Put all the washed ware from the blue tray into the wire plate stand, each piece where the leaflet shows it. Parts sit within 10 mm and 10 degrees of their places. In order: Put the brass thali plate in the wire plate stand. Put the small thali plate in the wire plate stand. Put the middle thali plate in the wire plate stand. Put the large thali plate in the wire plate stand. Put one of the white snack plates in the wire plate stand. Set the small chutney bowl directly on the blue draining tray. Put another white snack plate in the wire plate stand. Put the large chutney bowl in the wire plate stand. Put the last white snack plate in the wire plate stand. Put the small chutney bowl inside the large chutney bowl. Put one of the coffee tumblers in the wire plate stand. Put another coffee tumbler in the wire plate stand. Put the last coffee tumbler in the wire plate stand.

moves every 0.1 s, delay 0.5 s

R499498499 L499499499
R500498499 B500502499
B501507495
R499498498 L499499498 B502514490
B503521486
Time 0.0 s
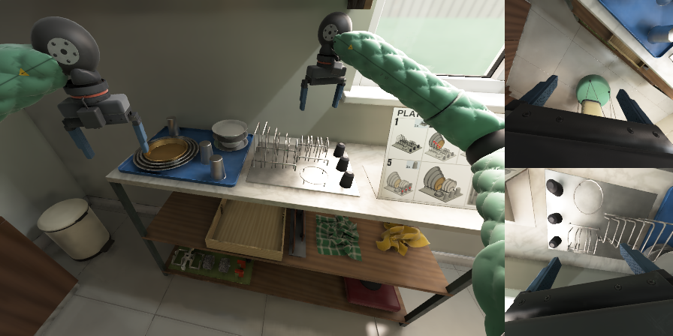C539 R556569416500600500403500477110e645565345 L420570348501600499597499524110e322560283

B505528481
B506535476
B506541472
B508547468
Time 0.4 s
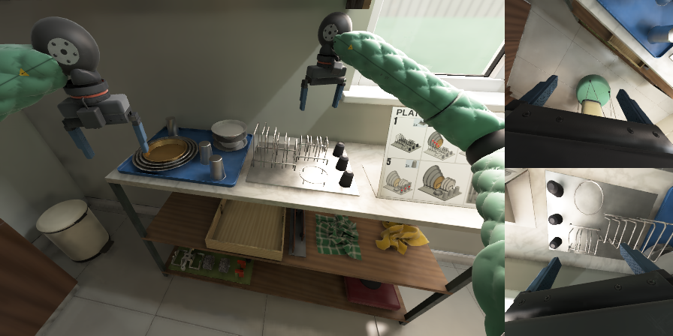C539 R556569416500600500403500477110e645565346 L420570348501600499597500524110e322560282

B509551465
B509555462
B511561459
B512563457
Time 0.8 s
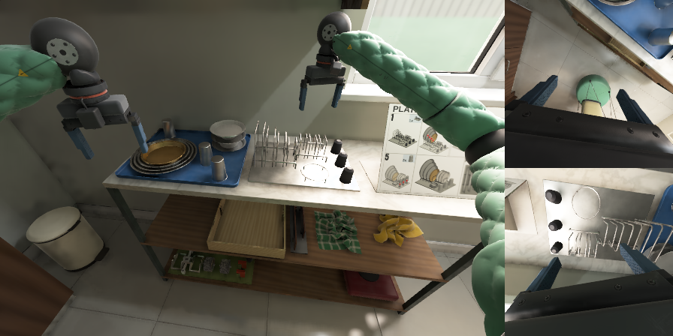C539 R556569416500600500403500477110e645565347 L420570348501600499597500524110e323560280

B512566455
B511567455
B512568454
B513569452
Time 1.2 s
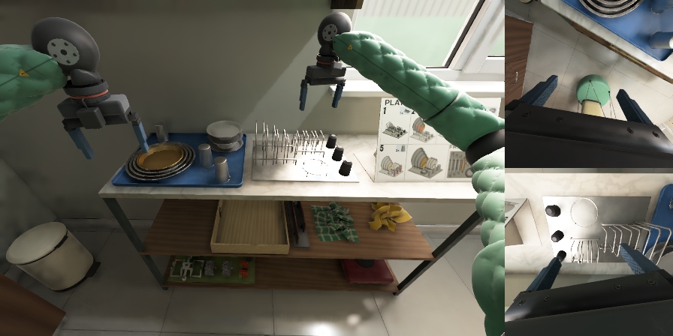C539 R556569416500600500403500477110e644565345 L420570348501600499597500524110e322560283

B512568454
B512568454
B512563457
B511561458
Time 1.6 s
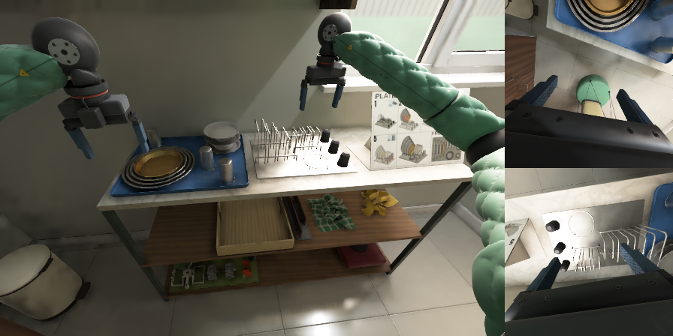C539 R556569416500600500403500477110e645565345 L420570348501600499597499524110e323560283

B510558460
B509552465
B508548468
B507542471
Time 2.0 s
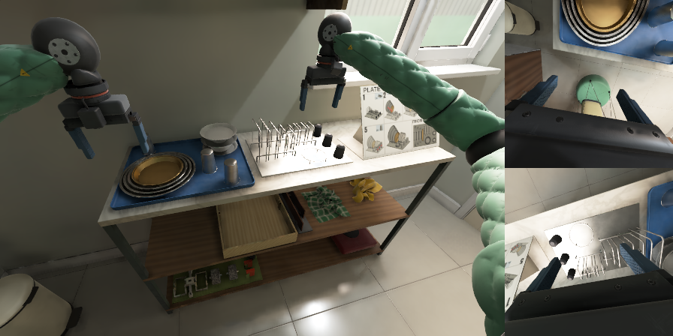C539 R556569416500600500403500477110e647565348 L420570349501600499597499524110e325560280

B506536475
B505531479
B504523484
B502516489
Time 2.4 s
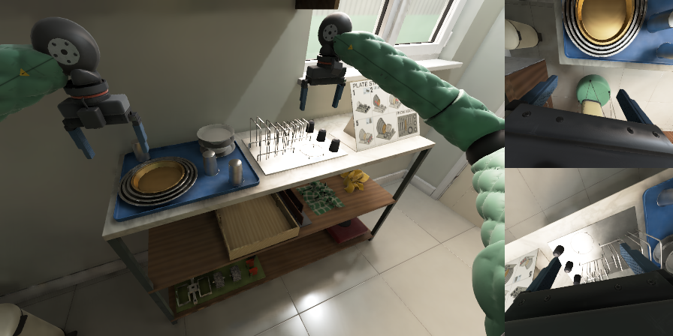C539 R556569416500600500403500477110e646565345 L420570348501600499597499524110e323560283

B501509494
hold
hold
hold
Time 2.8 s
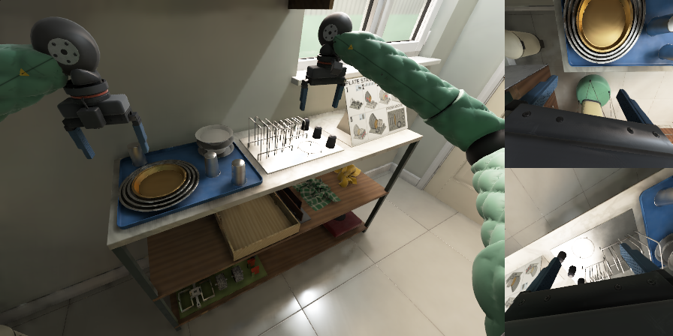C539 R556569415501600500403500477110e646565346 L420570348501600499597499524110e324560282

hold
hold
hold
R499494498e495498504 L499494498e502498503
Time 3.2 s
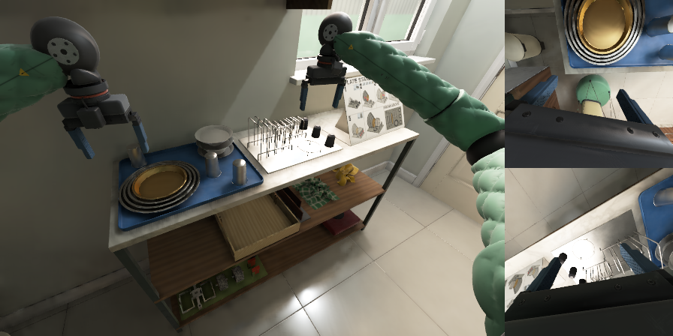C539 R556569415500600500403500477110e646565345 L420570348501600499597499524110e323560283

R500486498e495490504 L500486499e502491503
R500478499e495482504 L500479499e502483503
R500473499e495478504 L500474498e502479503
R499474498e494479505 L499474498e502480503
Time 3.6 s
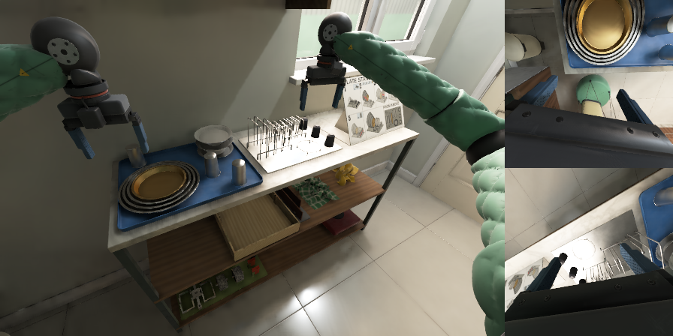C539 R556569415500600500403500477110e645565345 L420570348501600499597499524110e322560283

R499475499e495479504 L499476499e502480503
R499482499e496483503 L500483499e501484502
Re496491503 L500491499
hold
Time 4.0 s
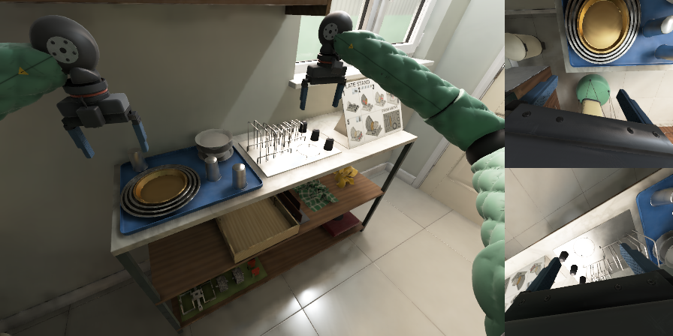C539 R556568415500600500403500477110e645566345 L420569348501600499597499524110e322561283

hold
R500497499
hold
hold
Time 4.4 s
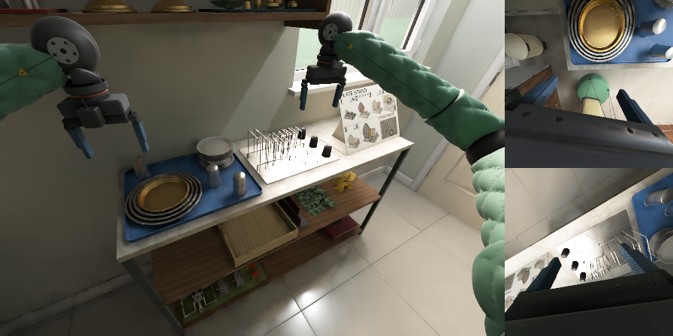C539 R556569415500600500403500477110e645566345 L420570348501600499597499524110e323561283

Re497494503
Re500485501
Re502480499 Le502501503
Re503479499
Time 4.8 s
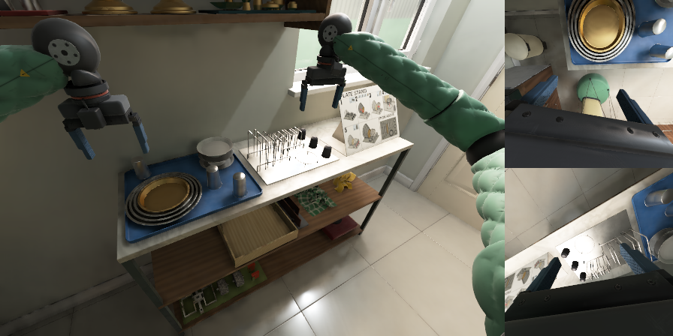C539 R556569415500600500403500477110e645565345 L420570348501600499597499524110e322560282

Re502480499 Le501504503
Re500481500 Le501503503
Re499479500
Re500481499
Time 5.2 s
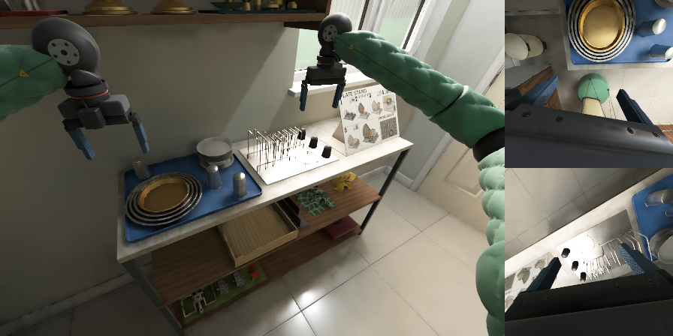C539 R556569415500600500403500477110e647562344 L420570348501600499597499524110e322560282

Re498481500
Re499482499
Re497480500
Re497481500
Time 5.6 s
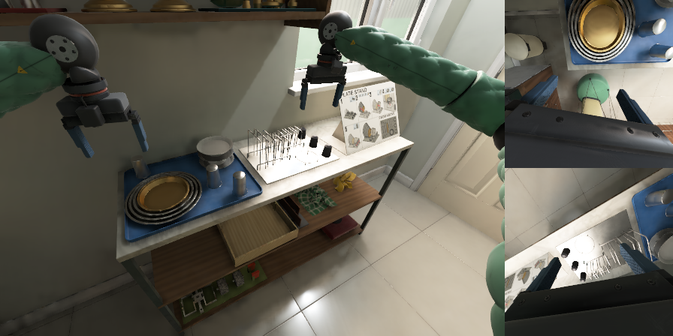C539 R556568415501600500403500477110e649551341 L420569348501600499597499524110e322559282

Re497483500
Re496480500
Re495479500
Re495484501
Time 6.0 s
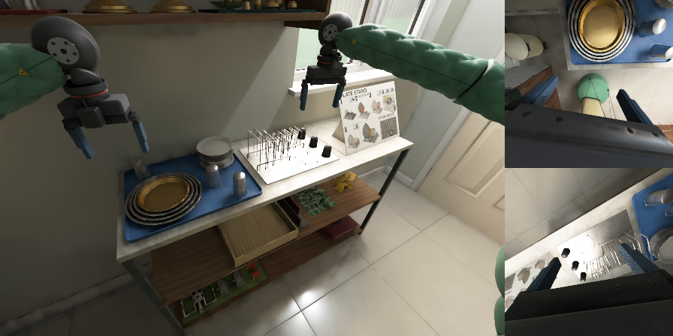C539 R556569415500600500403500477110e651543339 L420570348501600499597500524110e322559282

hold
hold
hold
hold
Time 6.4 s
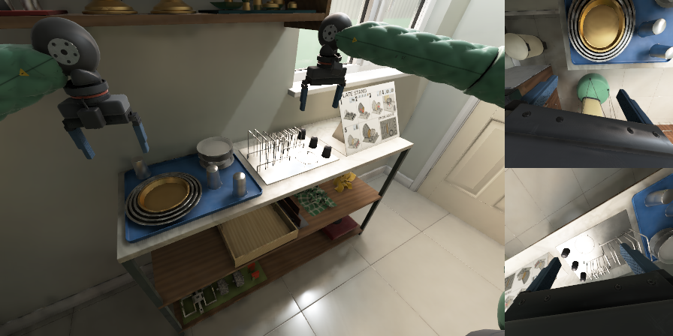C539 R556569415500600500403500477110e652534337 L420570348501600499597499524110e322560282

R490502496500504501460 L492499493e495498492
R480506494500508501460e488498511 L484499487e488488479
R470510491500511501460e484497515 L476499480e481479467
R465510489500514502460e483497516 L471498475e480474457
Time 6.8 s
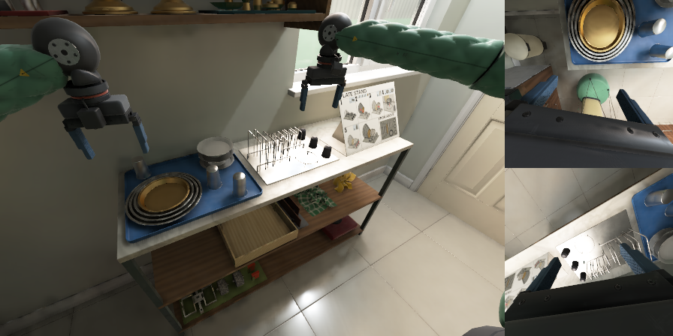C539 R556569415500600500403500477110e652530336 L420570348501600499597499524110e322560282

R460517488500516503460e481503518 L465500470e480483450
R457515489500517504460e478501519 L462498469e481494449
R457517489500518504462 L460499468e484503448
R457517490501518503500 L461500467e486505447
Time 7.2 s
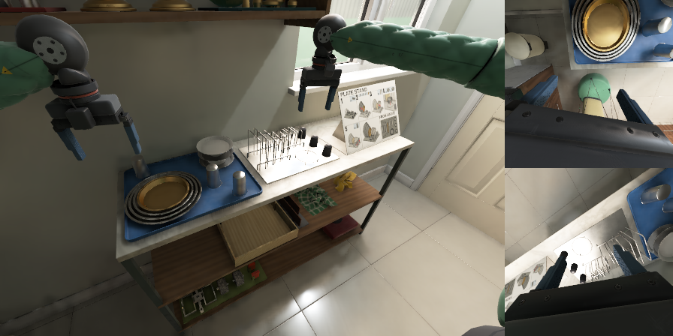C539 R550571414499600500401499485076e650530337 L416570345501600499597500524110e319557277

R458516490501518503500 L462499466
R458516488501517503500 L462499466
R459516489501517504500 L463499467
R459515490502518504500 L463497467
